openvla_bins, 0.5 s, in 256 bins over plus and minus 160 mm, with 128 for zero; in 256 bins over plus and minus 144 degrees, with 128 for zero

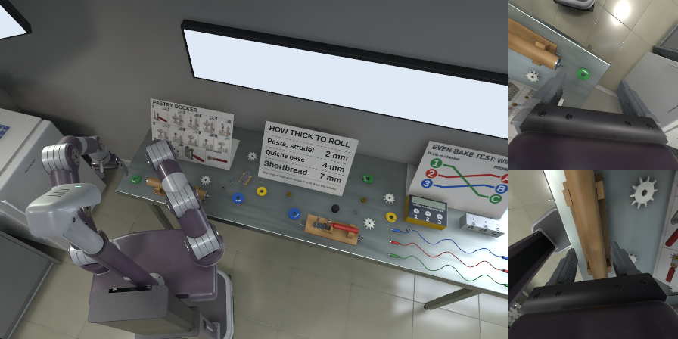R -372 60 1559, 3 51 86, 28 -83 48, 62. L -622 18 1494, 2 51 86, -100 7 -1, 94. Base. Camera 1474, -2 -51 -86

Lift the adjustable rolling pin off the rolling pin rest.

129 148 162 128 128 128 168 128 128 128 128 128 128 255 128 128 128
